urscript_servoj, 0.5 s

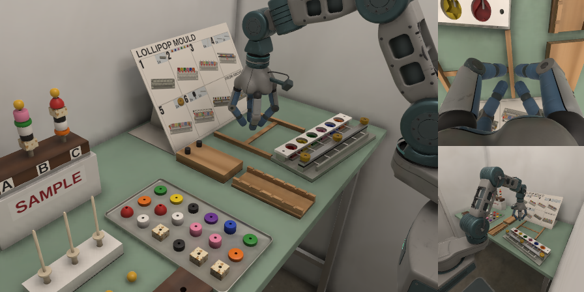R joints 21 -23 28 91 0 62 -40, 637 -49 946, 0 0 -100, 75 66 0, 27, tips 0 -23 157, 22 0 157, 0 22 156, -21 0 157. Torso joints 585. Base. Camera 143 758 1434, 51 -68 -52, -79 -62 4
servoj([0.3732, -0.4009, 0.4837, 1.5828, 0.0015, 1.0779, -0.6905])
rq_move(213)
set_thumb([0.000, -0.023, 0.157])
set_index([0.022, 0.000, 0.157])
set_middle([0.000, 0.022, 0.156])
set_ring([-0.021, 0.000, 0.157])
set_torso([0.585])
set_base([0.000, 0.000, 0.0000])

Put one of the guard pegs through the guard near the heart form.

servoj([0.2465, -0.3552, 0.6627, 1.3149, 0.0085, 1.1646, -0.6434])
rq_move(214)
set_thumb([0.000, -0.023, 0.158])
set_index([0.023, 0.000, 0.157])
set_middle([0.000, 0.023, 0.157])
set_ring([-0.023, 0.000, 0.157])
set_base([0.000, 0.000, -0.0002])
